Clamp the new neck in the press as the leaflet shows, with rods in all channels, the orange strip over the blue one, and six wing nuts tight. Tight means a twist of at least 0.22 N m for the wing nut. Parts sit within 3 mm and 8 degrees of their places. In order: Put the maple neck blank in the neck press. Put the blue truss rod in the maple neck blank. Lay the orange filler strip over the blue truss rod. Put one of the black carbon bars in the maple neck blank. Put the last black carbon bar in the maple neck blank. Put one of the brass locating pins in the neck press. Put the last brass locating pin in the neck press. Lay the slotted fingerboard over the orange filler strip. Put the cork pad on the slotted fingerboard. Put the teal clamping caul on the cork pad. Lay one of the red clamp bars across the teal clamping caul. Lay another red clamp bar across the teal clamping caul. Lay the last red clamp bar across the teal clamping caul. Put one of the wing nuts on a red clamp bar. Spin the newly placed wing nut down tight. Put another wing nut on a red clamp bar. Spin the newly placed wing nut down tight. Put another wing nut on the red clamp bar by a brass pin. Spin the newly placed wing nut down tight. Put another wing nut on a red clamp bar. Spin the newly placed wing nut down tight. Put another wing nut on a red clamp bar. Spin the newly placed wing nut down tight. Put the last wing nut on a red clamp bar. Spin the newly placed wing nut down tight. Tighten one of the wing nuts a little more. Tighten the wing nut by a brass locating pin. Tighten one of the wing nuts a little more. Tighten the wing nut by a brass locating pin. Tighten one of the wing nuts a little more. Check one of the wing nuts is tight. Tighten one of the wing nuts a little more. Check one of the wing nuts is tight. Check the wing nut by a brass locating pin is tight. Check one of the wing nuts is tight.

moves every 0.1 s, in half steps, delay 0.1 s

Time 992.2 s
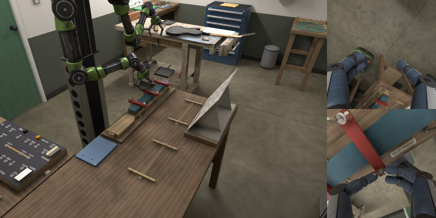C535 R473704608500600498416499445013t500484629i512515631m488514630e378658566 L489658769500600500600500502072t500545645i512457646m488456646e446649701

hold
hold
R498500498500500500500
hold
hold
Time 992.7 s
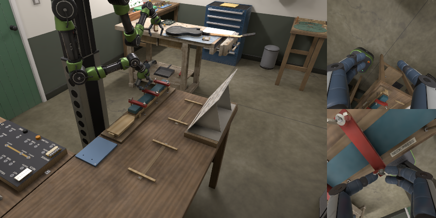C535 R473704608500600498416499446013t500484629i512515631m488514630e379658567 L489658769500600500600500502072t500545645i512457646m488456646e446649701

Ri500499500
R498500498500500500500
hold
hold
Ri500498500
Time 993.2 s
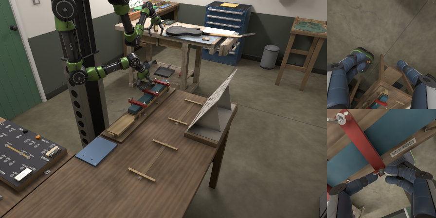C535 R473704608500600497416498445013t500484629i512515631m488514630e379658567 L489658769500600500600500502072t500545645i512457646m488456646e446649701

Rt500501500i500499500m500501500
R498500498502496498500t500498500i500503500m500504500
R497500497502484498500t500497500
R497500495502474498500t500497500i500504500
R497498495500468500500t500497500
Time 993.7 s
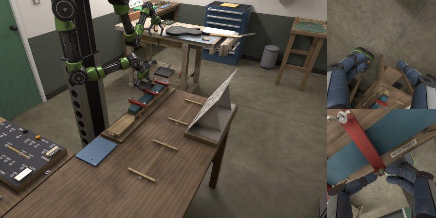C535 R473704608501600498419499441017t500483629i512516630m488517630e378658566 L489658769500600500600500502072t500545645i512457646m488456646e446649701

R498492498500470500500t500497500
R498482500500476500500
R498472500500482500500t500499500i500499500
R496464501500486500500t500501500i500499500
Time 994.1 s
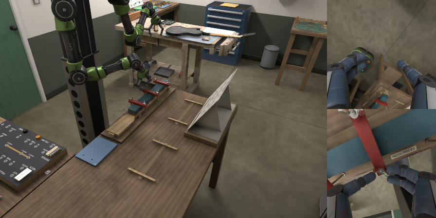C535 R472703607501600498430499429021t500480629i512519631m488518630e379658567 L489658769500600500600500502072t500545645i512457646m488456646e446649701

R496468501
hold
R496490499502498500500
hold
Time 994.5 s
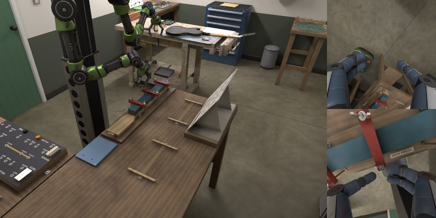C535 R472698608501600498433499425020t500481629i512518631m488518630e380658567 L489658769500600500600500502072t500545645i512457646m488456646e446649701

hold
hold
R498496500t500499500i500501500m500501500
R499482496500498502500t500490500i500509500m500509500
R498464491502496502500t500482505i500518505m500518505
